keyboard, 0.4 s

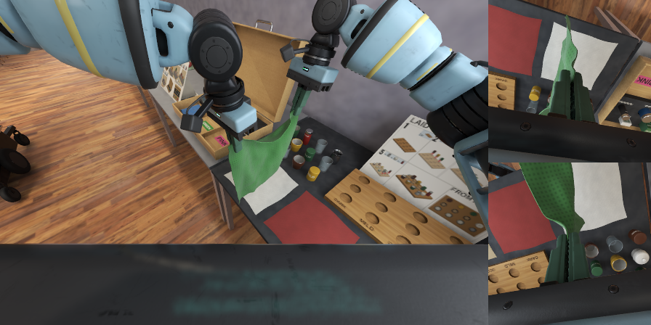R 150 253 423, -16 98 -11, -52 1 85, 2. L -19 270 291, 10 99 10, -65 -1 76, 2. Base. Head 0 49. Camera 1436, 0 75 66, 100 0 0

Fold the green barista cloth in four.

R> d4 f2 w3 q7 x2 L> d1 r13 s4 k3 e1 j3 x1
